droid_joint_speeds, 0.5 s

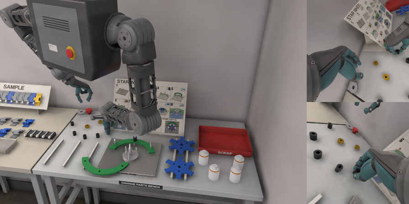R joints -1 11 -73 86 -19 -44 35, 205 128 8, 0 0 -100, 66 75 0, 12, tips 15 32 125, 24 57 127, 6 60 126, -10 40 66. L joints -57 91 -17 130 -36 -33 103, 221 320 141, 0 0 -100, -94 34 0, 25, tips 15 -27 124, 24 -67 126, 7 -67 125, -10 -40 66. Torso joints 640. Base. Camera -622 -822 860, 70 53 -48, 60 -80 0

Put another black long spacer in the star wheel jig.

[-0.01, 0.05, 0.00, 0.18, 0.04, -0.12, -0.05, 1.00, 0.002, 0.022, -0.008, -0.001, -0.003, -0.004, 0.000, -0.004, -0.005, 0.000, 0.000, -0.008, 0.00, 0.00, 0.00, 0.00, 0.00, 0.00, 0.00, 0.74, 0.000, 0.000, 0.000, 0.000, 0.000, 0.000, 0.000, 0.000, 0.000, 0.000, 0.000, 0.000, 0.000, 0.000, 0.000, 0.000]
